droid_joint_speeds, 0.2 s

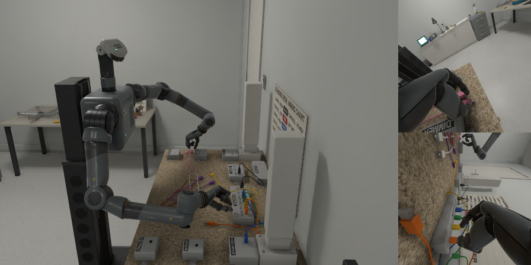R joints -4 25 3 87 -81 44 41, 589 -257 80, 85 4 -52, 12 96 27, 9, tips 16 29 123, 25 64 125, 6 44 72, -13 40 64. L joints 48 78 -78 69 -83 96 9, 397 482 36, -2 13 -99, 99 12 0, 9, tips 17 -29 123, 25 -64 125, 6 -44 75, -13 -40 66. Torso joints 647. Base. Camera 497 -1399 808, -3 94 -34, 100 3 0

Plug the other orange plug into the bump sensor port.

[-0.16, -0.04, 0.11, 0.23, -0.13, 0.08, 0.13, 0.91, 0.000, 0.000, 0.000, 0.000, 0.000, 0.000, 0.000, 0.000, 0.000, 0.000, 0.000, 0.000, 0.01, -0.02, 0.00, -0.03, 0.00, 0.01, -0.01, 0.90, 0.000, 0.000, 0.000, 0.000, 0.000, 0.000, 0.000, 0.000, 0.000, 0.000, 0.000, 0.000, 0.001, 0.000, 0.000, 0.00]
